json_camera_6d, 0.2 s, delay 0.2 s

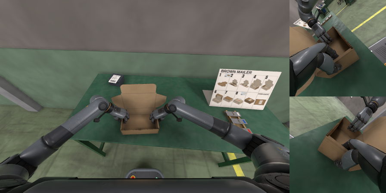R 90 180 697, 0 66 75, -100 3 -3, 9, tips 16 41 122, 25 67 123, 6 68 123, -14 68 120. L -151 169 661, 0 66 75, -100 1 -1, 3, tips 17 -37 123, 24 -57 124, 6 -57 124, -14 -58 120. Base. Head 0 49. Camera 667, 0 -66 -75
{"right": {"position": [0.090, 0.180, 0.697], "rotation": [0.036, 0.752, -0.658, -0.999, 0.025, -0.026], "gripper": 0.009, "thumb": [0.016, 0.041, 0.122], "index": [0.025, 0.067, 0.123], "middle": [0.006, 0.068, 0.123], "ring": [-0.014, 0.068, 0.120]}, "left": {"position": [-0.151, 0.169, 0.661], "rotation": [0.015, 0.751, -0.660, -1.000, 0.010, -0.011], "gripper": 0.003, "thumb": [0.017, -0.037, 0.123], "index": [0.024, -0.057, 0.124], "middle": [0.006, -0.057, 0.124], "ring": [-0.014, -0.058, 0.120]}, "base": [0.000, 0.000, 0.000], "head": [-0.002, 0.852]}

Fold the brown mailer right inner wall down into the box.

{"right": {"position": [0.086, 0.176, 0.694], "rotation": [0.036, 0.752, -0.659, -0.999, 0.031, -0.019], "gripper": 0.054, "thumb": [0.017, 0.009, 0.122], "index": [0.026, 0.084, 0.124], "middle": [0.006, 0.084, 0.124], "ring": [-0.016, 0.083, 0.121]}, "left": {"position": [-0.152, 0.175, 0.666], "rotation": [0.015, 0.746, -0.666, -1.000, 0.009, -0.012], "gripper": 0.000, "thumb": [0.021, -0.064, 0.111], "index": [0.023, -0.040, 0.117], "middle": [0.006, -0.049, 0.121], "ring": [-0.014, -0.056, 0.120]}, "base": [0.000, 0.000, 0.000], "head": [-0.005, 0.854]}
